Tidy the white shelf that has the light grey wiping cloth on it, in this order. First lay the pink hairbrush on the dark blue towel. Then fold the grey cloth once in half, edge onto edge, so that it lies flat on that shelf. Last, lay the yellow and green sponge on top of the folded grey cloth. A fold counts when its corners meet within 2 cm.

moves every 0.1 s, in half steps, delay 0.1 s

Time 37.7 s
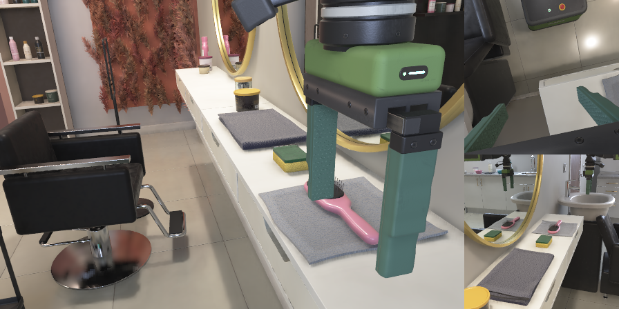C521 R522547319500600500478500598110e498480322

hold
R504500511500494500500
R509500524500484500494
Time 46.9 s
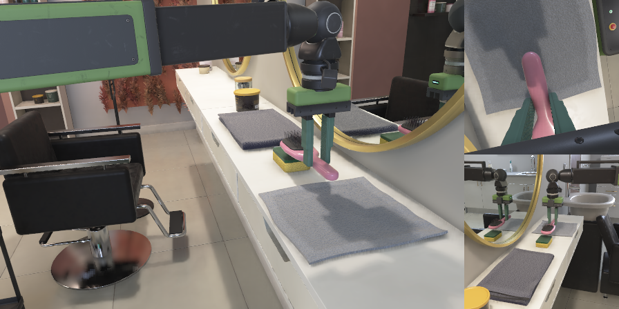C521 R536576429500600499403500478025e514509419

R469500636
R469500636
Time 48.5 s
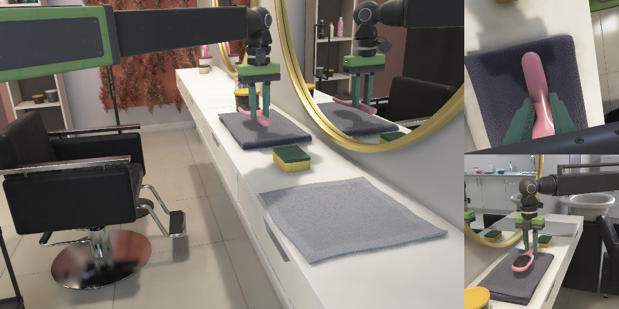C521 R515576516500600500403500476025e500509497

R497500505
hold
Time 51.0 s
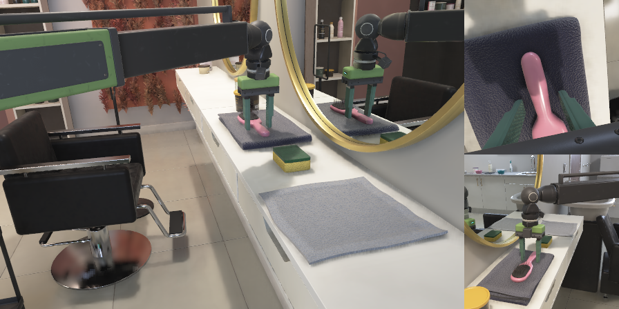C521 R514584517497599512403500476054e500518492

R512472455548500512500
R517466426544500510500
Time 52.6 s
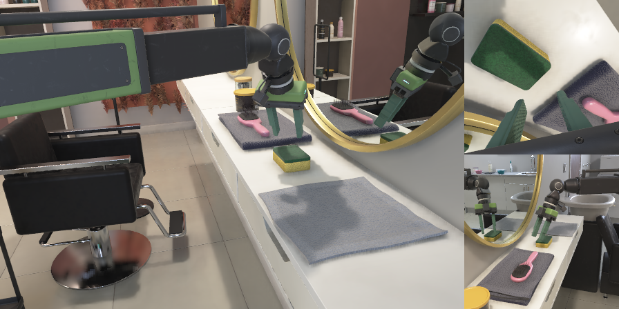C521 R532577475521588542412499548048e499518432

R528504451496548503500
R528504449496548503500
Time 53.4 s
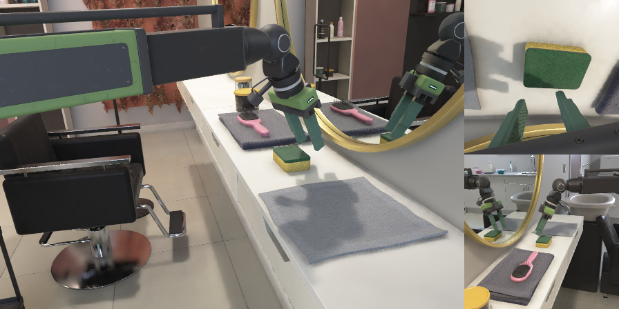C521 R544578455537591521452500587046e499518426

R572516390492538516497
R576522386491530524500
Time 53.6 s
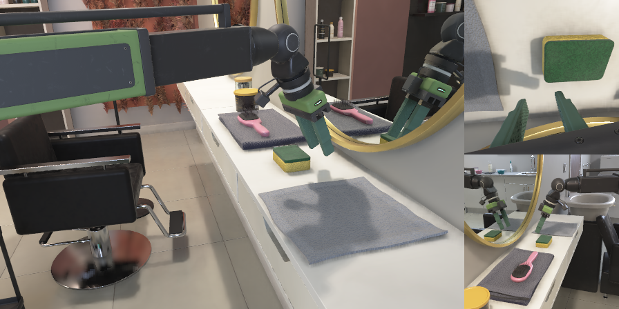C521 R550580446536592515463499593043e505518422

R576522388491524529500
R564518407492518527500
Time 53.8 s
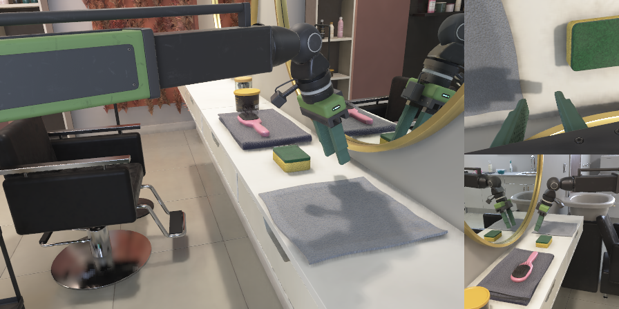C521 R555581439531594511468499595043e510518420

R549512430492512521500
R528506460494506513500
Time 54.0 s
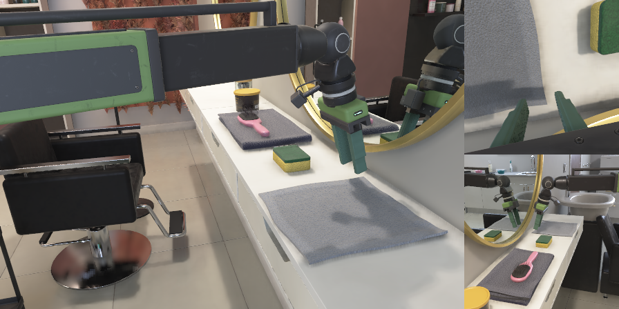C521 R561583430522597507474499597043e524518413

R511502481
hold
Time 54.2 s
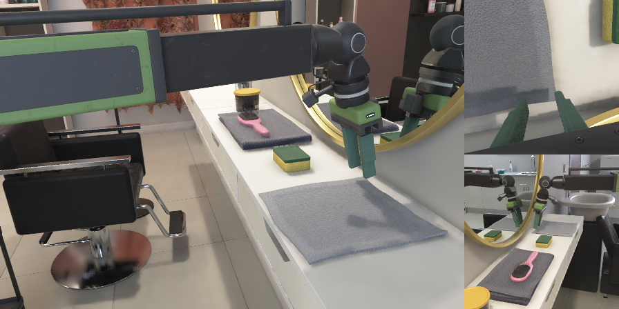C521 R563583427520598506475500597043e527518412

hold
hold
hold
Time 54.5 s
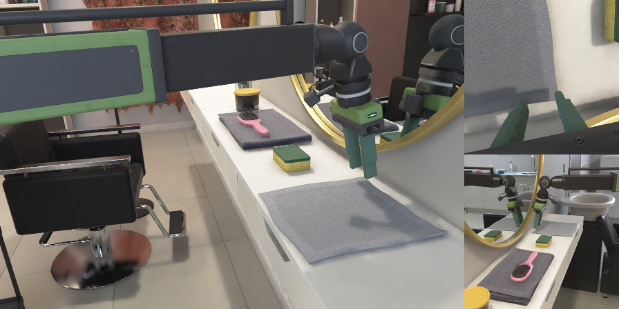C521 R563583427520598505475500597043e527518412

R500502500
hold
R502504501
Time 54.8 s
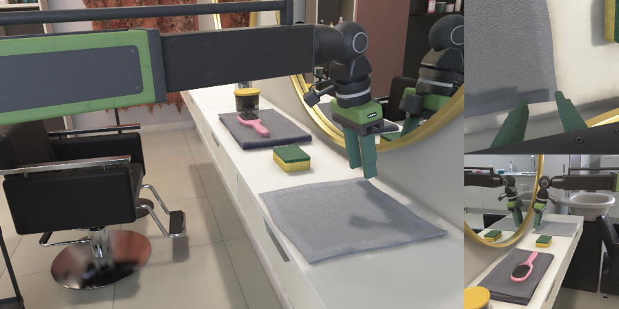C521 R563583427520598505475500597043e527518412

R502506501
R500508500
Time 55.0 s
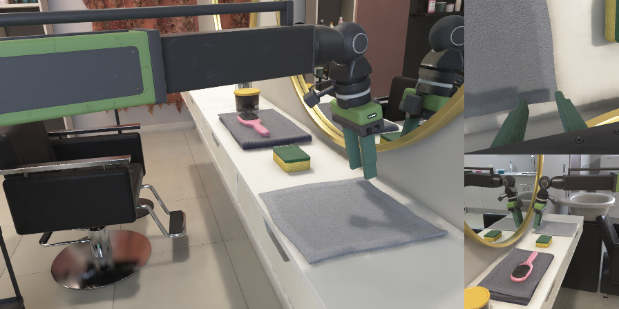C521 R563584427520598505475500597043e527518412

R500508500
R500510500
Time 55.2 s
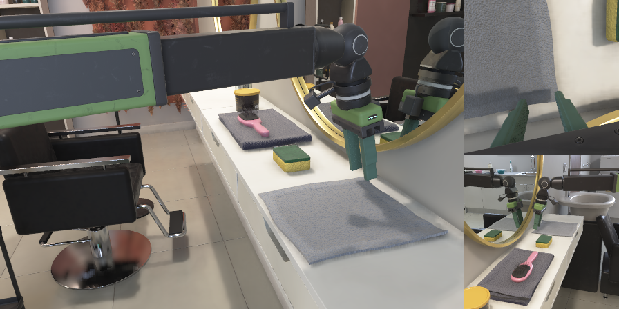C521 R563584427520598505475500597043e527519412

R500510500
R500512500
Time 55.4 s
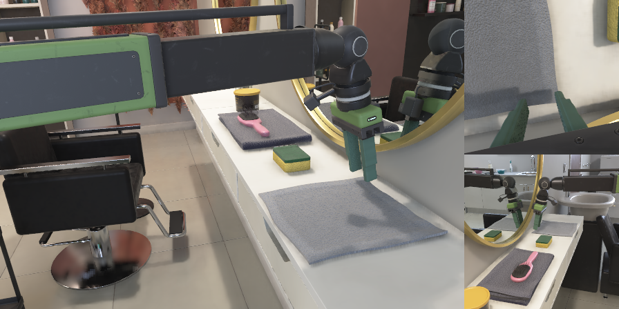C521 R563586427520598505475500597043e527520412

R500512500
R500512500
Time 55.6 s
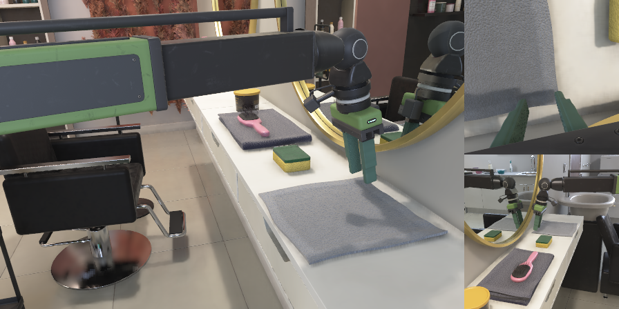C521 R563586427520598505475500597043e527521412

R500512500
R500512500
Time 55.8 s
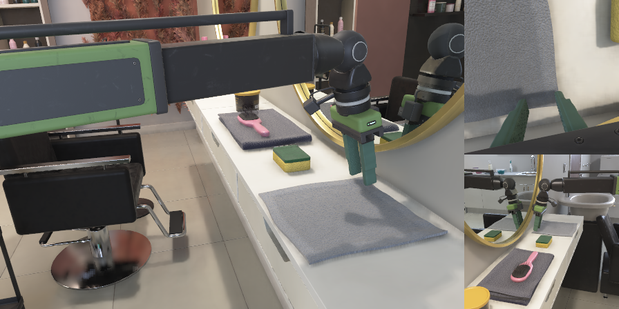C521 R563588427520598505475500597043e527522412

R500512500
R500512500
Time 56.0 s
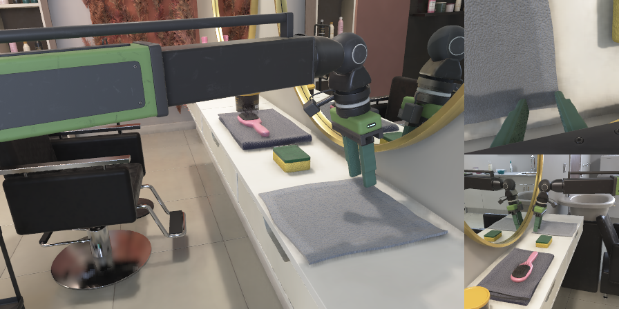C521 R563589427520598505475500597043e527523412

R500512500
R500510500
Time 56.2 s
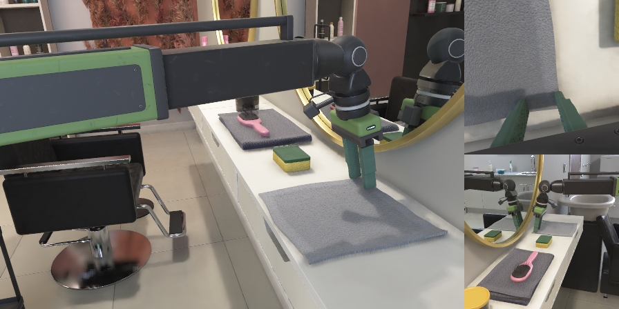C521 R563589427520598505475500597043e527524412

R500510500500500500497
R500500500500500500496e500500500
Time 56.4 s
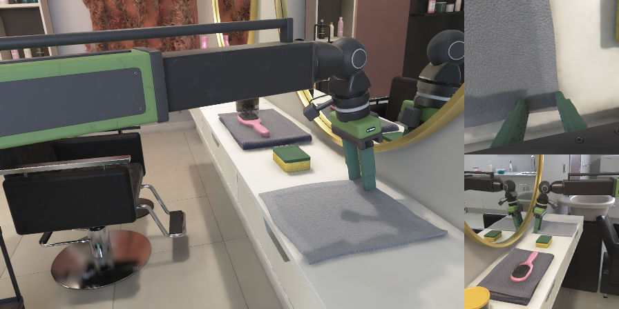C521 R563590427520598505475500597041e527525412

hold
hold
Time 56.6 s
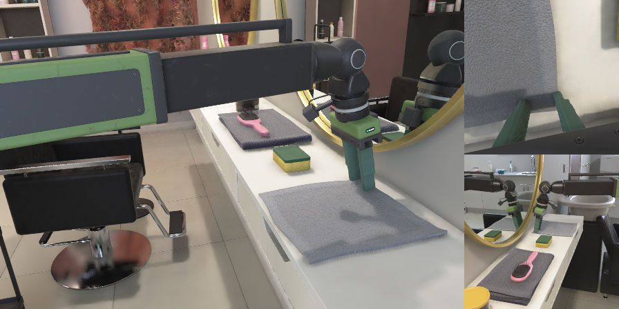C521 R563590427520598505475500597040e527525412

hold
hold
R504500497500500500493
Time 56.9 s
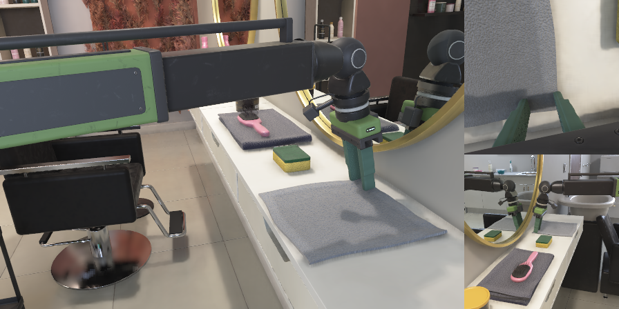C521 R563590427520598505475500597039e527525412

R505500494500500500490
R505500489500500500490
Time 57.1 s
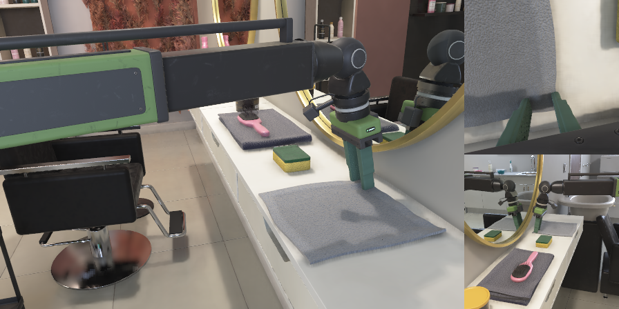C521 R563590427520598505475500597030e527525412

R505500489500500500490
R504500486500500500490
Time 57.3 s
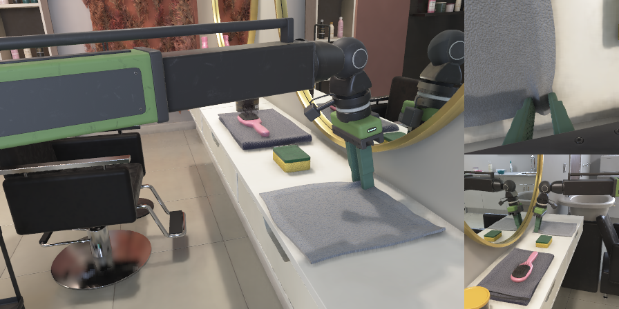C521 R563590426520598505475500597020e528525411

R504500486500500500490
R505500485500500500494
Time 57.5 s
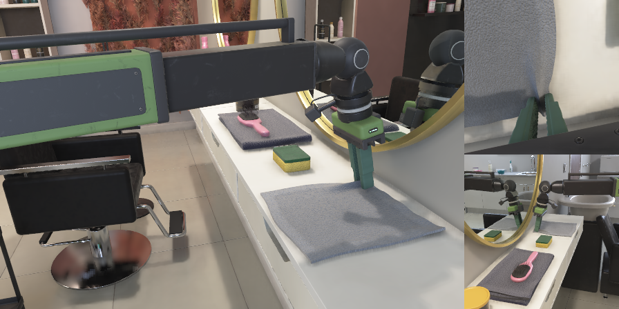C521 R564590425520598505475500597010e528525410

R506500483500500500495
hold
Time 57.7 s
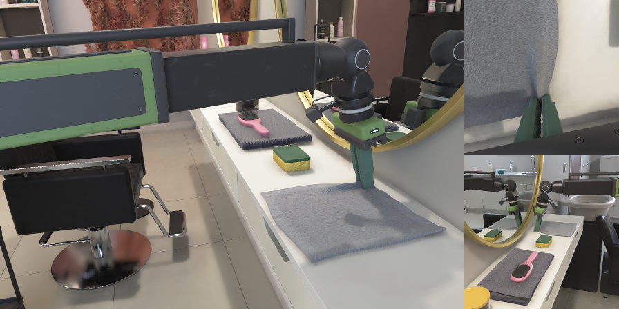C521 R564590424520598505475500597005e528525409

R504500491
R503500495
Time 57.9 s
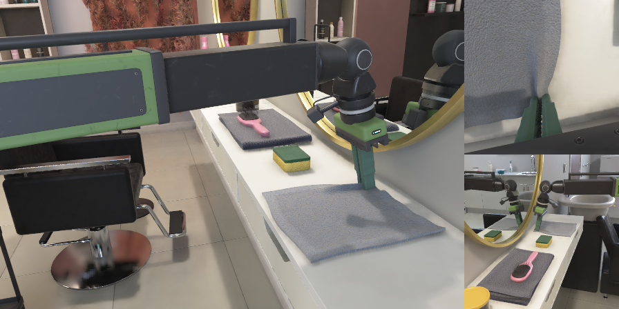C521 R564590423520598505475500597005e528525409

hold
hold
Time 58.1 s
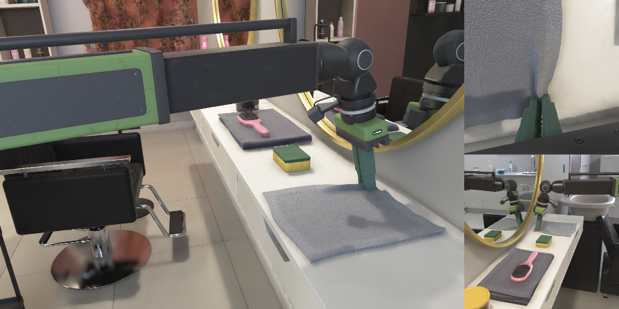C521 R564590423520598505475500597005e528525408

hold
R501496494502504492500
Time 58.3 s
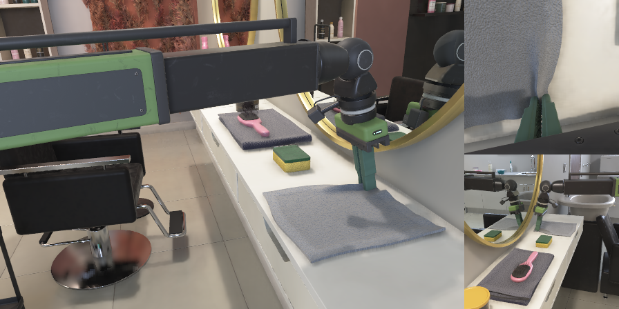C521 R564590423520598505475500597005e528525408

R500490491503508484500
R495482487504516473500
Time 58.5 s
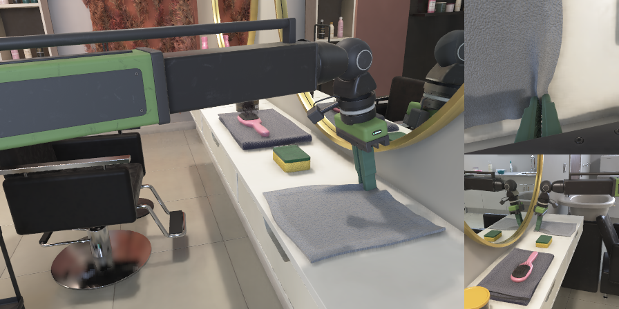C521 R564590422524597506477500597005e526525407

R490474484505522467500
R486470482506528465500
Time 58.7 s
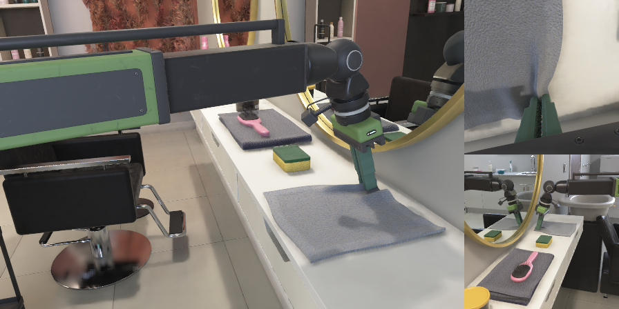C521 R564588421533594505482501598005e519525406

R483468479506532468500
R480470473505536471500
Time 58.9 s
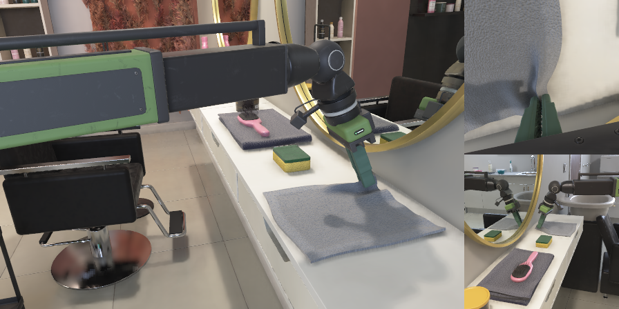C521 R562585419542591504491500600005e512525405

R477472469506540474500
R474474466506542478500
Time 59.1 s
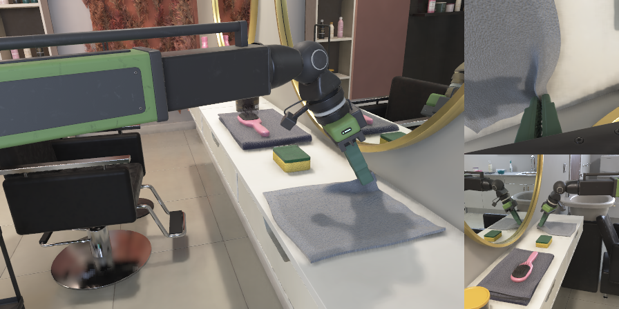C521 R561583417548588501499499600005e508525405

R472478465508544484500
R471484464506544487500
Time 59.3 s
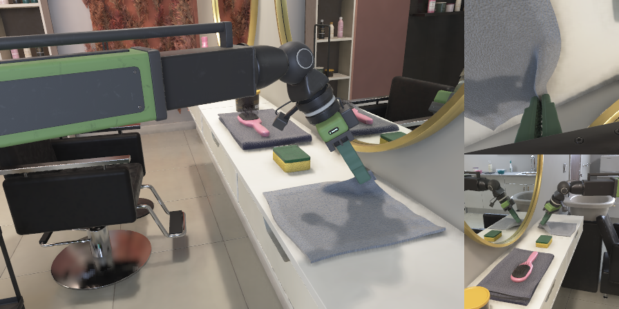C521 R558581414554584496515496599005e500524404

R471488464507546490500
R471494464509546491500
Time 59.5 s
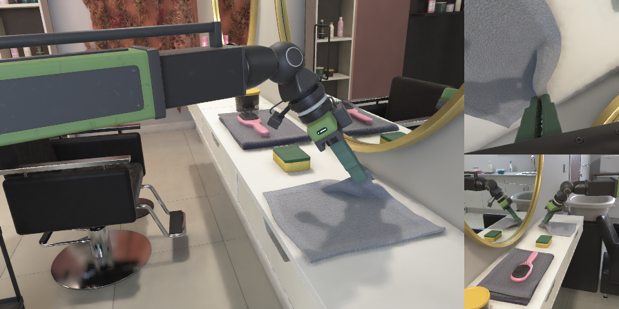C521 R556580411555583492524494597005e498524404

R470496466511546492500
R469498468512546494500
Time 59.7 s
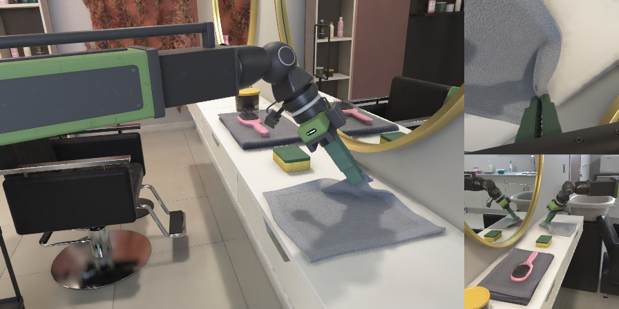C521 R553579407556581485540489591005e494525405

R466500468513546495500
R466502468515546496500
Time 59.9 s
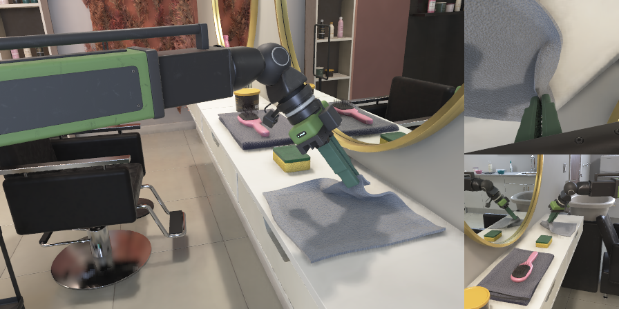C521 R550579405555581481551485584005e492524405

R466504468515544496500
R467502471515544496500
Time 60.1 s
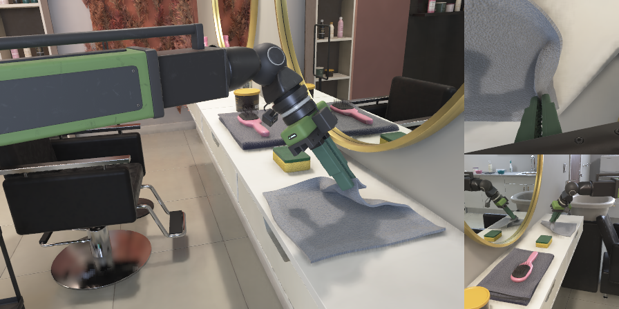C521 R548579403554581478559482578005e491525404

R469502472516544494500
R468502474518544495500
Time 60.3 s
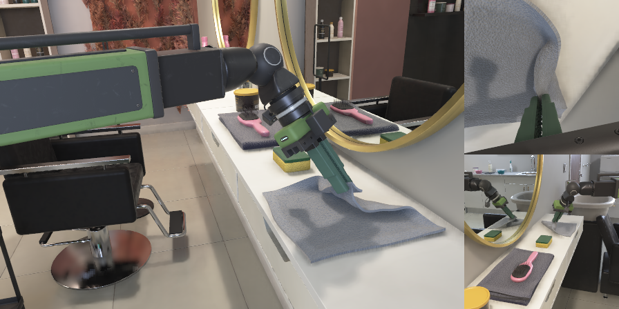C521 R545579400552582475569477569005e490525404

R468502474519544493500
R467502476517544492500
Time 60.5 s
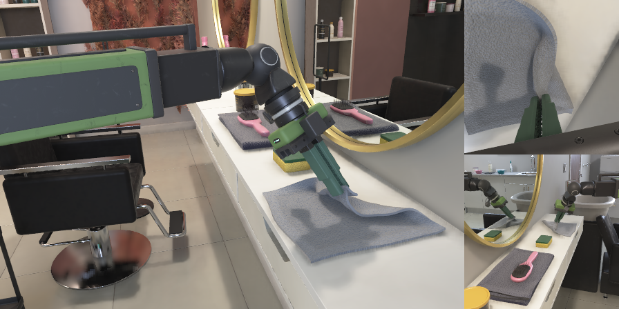C521 R542580397549582473578472556005e488524403

R466502479515544492500
R465502486512544493500
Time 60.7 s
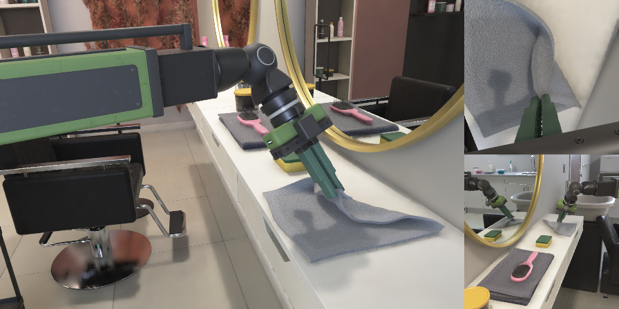C521 R539580395548583470584467543005e486524402

R463502489512544493500
R461500493513544491500
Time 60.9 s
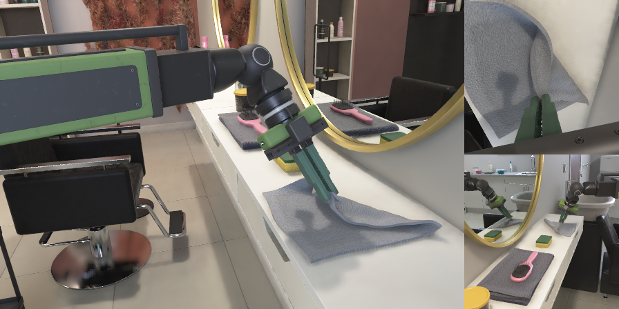C521 R537580394546583468587465534005e485525402

R461500493511544490500
R461498493511544490500
